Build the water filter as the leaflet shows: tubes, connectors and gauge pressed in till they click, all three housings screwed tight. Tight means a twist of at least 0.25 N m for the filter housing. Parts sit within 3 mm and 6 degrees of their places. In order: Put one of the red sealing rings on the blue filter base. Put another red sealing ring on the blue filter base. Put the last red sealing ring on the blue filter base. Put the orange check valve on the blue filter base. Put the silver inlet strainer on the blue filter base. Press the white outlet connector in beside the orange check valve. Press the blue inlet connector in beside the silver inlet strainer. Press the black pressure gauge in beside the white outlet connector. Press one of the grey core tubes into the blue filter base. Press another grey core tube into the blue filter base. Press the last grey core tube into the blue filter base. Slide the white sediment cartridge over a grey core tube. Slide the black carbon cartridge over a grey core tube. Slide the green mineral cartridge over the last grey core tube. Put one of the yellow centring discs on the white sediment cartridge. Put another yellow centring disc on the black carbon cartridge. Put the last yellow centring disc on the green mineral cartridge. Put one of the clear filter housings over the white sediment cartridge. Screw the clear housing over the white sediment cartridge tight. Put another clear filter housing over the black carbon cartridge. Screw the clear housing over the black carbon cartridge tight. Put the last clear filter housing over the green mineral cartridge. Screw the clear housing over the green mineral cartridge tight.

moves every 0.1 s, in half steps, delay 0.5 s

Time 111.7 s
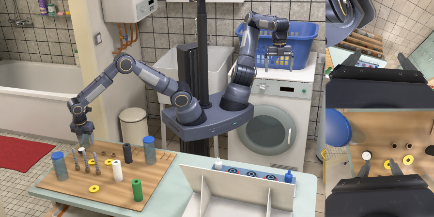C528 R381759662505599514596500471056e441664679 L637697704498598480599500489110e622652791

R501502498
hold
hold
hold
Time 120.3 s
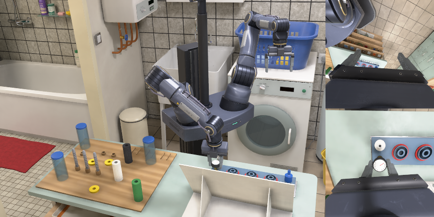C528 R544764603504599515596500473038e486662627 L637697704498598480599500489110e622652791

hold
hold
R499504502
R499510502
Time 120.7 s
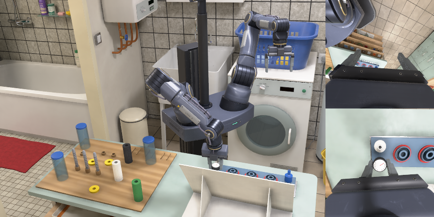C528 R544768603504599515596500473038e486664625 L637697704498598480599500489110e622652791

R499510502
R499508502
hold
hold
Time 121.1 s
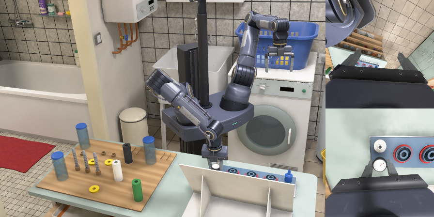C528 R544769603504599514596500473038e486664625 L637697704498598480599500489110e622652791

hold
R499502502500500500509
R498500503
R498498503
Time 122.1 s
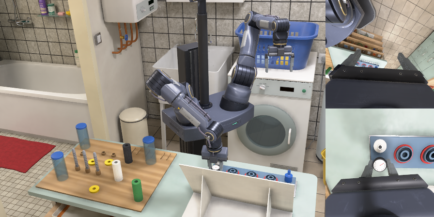C528 R544770603505599514596499473039e486664624 L638697704498598480599500489110e622652791

R499496502499500502517
hold
hold
hold
hold
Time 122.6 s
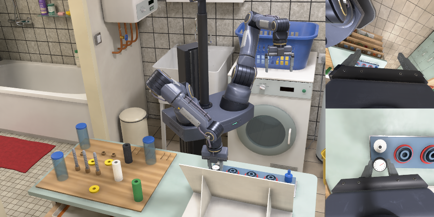C528 R544770603505599515596500473039e487664624 L637697704498598480599500489110e622652792

hold
R498484503
R495466504e487486516
R483442503
R466430504500502500475
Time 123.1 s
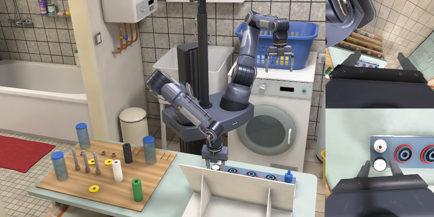C528 R544770603504599514596500473056e487664625 L637697704498598480599500489110e622652791

R437438511498502499500
R411452518497502501500
R397470520
R393482520499502502500
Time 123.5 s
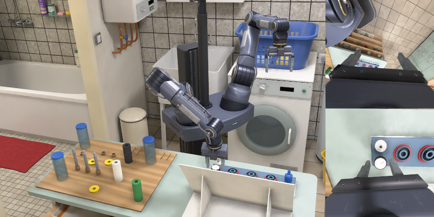C528 R542763603504599514596500473056e484661628 L637697704498598480599500489110e622652791

R393488520499502502500e474468572
R395488521497502501500e483470568
R393488520496502502500e493470565
R392488517
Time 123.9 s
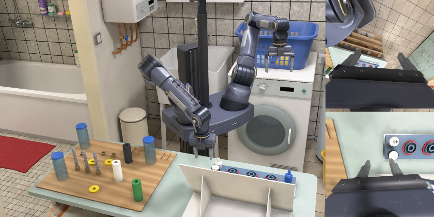C528 R528753606504599512596500472050e478652640 L637697704498598480599500489110e622652791

R390490518499502502500
R388490519497504501500
R391490519496502502500
R392488517
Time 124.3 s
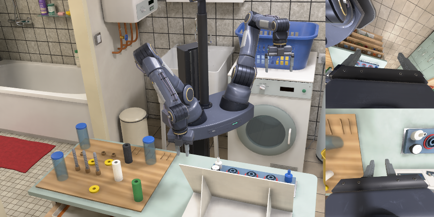C528 R502750610504599510595499470031e472643659 L637697704498598480599500489110e622652791

R394488518498502503500
R395488521
R398488519497502501500
R395490517497502501500
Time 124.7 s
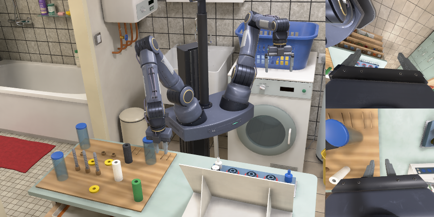C528 R477748614503600508595499468031e474638669 L637697704498598480599500489110e622652791

R392492517496502502500
R391492516
R395492517498502503500e464520500
R393492520498504503500
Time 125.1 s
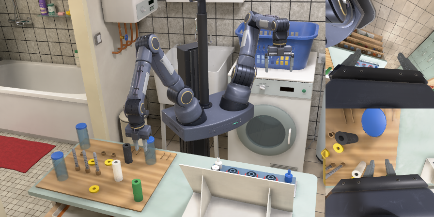C528 R454745618503600506594499467031e474638671 L637697704498598480599500489110e622652791

R390490520
R391490519497502501500
R394492518496502502500
R398496519496502502500
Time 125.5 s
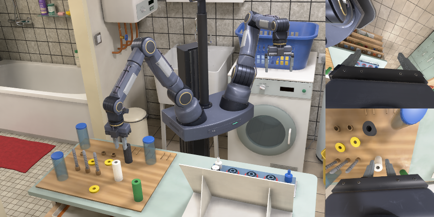C528 R433743621502600504594499466031e470640671 L637697704498598480599500489110e622652791

R407504517
R420512516499502502500
R453520509
R482522505
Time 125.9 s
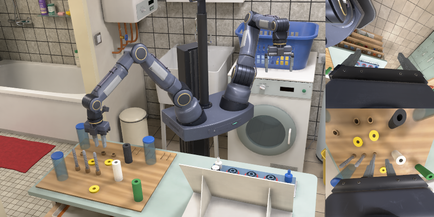C528 R406741625501600502593499464031e458648670 L637697704498598480599500489110e622652791

R499516502499500502500
R502508501
hold
hold
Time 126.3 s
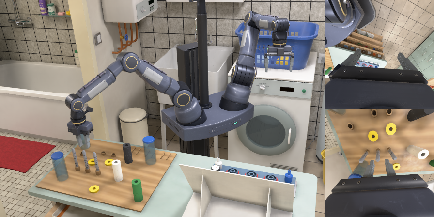C528 R389743628501600501593499463031e450656670 L637697704498598480599500489110e622652791

hold
hold
hold
R506498499
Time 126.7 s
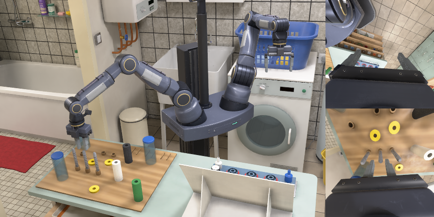C528 R388747628501600500593500463031e448658669 L637697704498598480599500489110e622652791

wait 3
R501508498e494506506
R501518498
R500534500
R503546499
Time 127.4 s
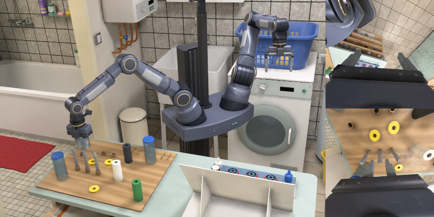C528 R389746628500600500593500463031e448658669 L637697704498598480599500489110e622652791

R503554499
R500546500
R500534500
R500520500
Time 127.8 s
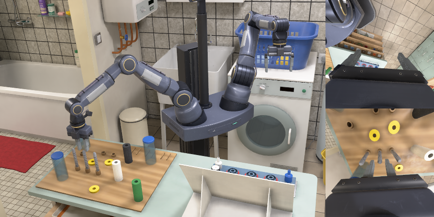C528 R389749628500600500593500463031e447659670 L637697704498598480599500489110e622652791

R500510500
hold
hold
hold
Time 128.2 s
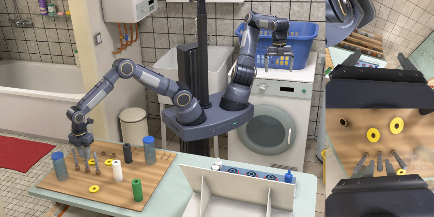C528 R389759628501600500593500463031e444663668 L637697704498598480599500489110e622652791

R503498499500500500476
hold
R502498501
hold
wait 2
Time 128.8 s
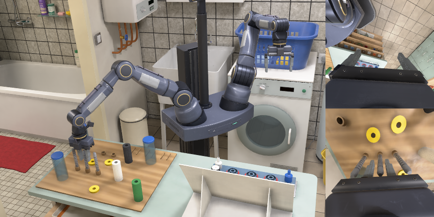C528 R389762627500600500593500463031e443665668 L637697704498598480599500489110e622652791

R502490501
R502476501
R502452501
R503424502
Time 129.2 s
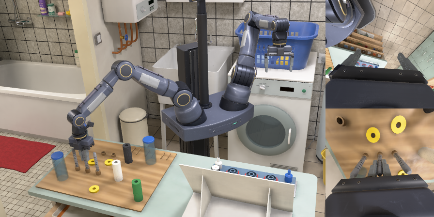C528 R389762628501600500593500463014e443665668 L637697704498598480599500489110e622652791

R509404501
R517394499
R527392496
R539398495e544456513
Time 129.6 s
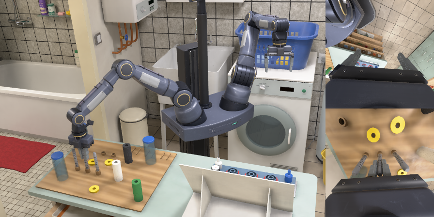C528 R389759628501600500593500463014e444664668 L637697704498598480599500489110e622652791

R554410491e550454514
R571424487500500500500
R590444481
R598466479
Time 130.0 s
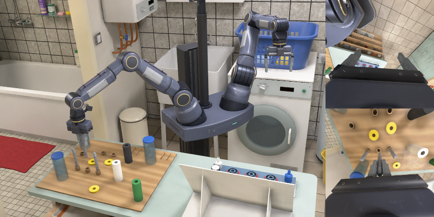C528 R391737627500600500593500463014e450655670 L637697704498598480599500489110e622652791

R604484478
R607498477
R608508478
R607514480
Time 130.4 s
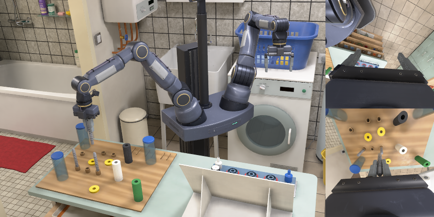C528 R404719625500600500593500463014e462644672 L637697704498598480599500489110e622652791

R607514480
R607512480
R608512478
R604514478
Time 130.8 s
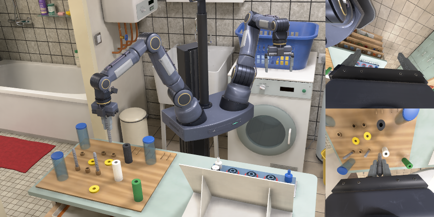C528 R427717620500600500593500463014e477636675 L637697704498598480599500489110e622652791

R601516478
R605516479
R604514481
R607514480
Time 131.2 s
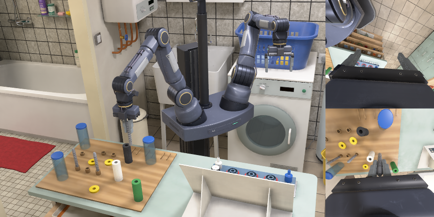C528 R451720615500600500593500463014e486632678 L637697704498598480599500489110e622652791

R607514480
R608514483
R609514481e451526455
R605516479e442538435
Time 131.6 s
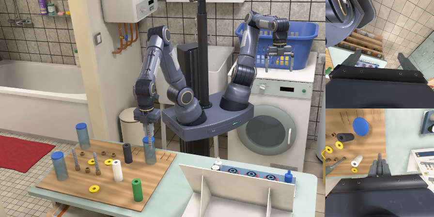C528 R474724611500600500593500463014e488631680 L637697704498598480599500489110e622652791

R603516480e450546421
R604516481
R604516481
R604514478
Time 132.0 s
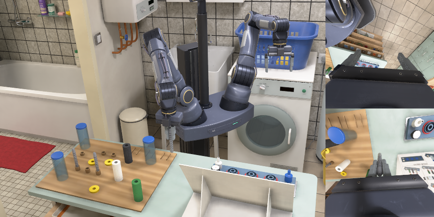C528 R498727607500600500593500463014e483633676 L637697704498598480599500489110e622652791

R602514477
R602516481e541544414
R608516483e554544419
R609514481e566542426
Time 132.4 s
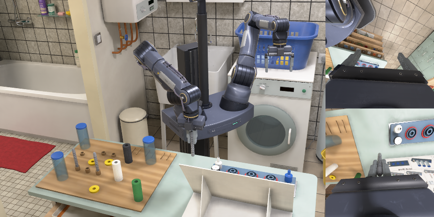C528 R521731602500600500593500463014e473643659 L637697704498598480599500489110e622652791

R607512480e574540436
R607514480e584540443
R607516480e588542451
R604516481
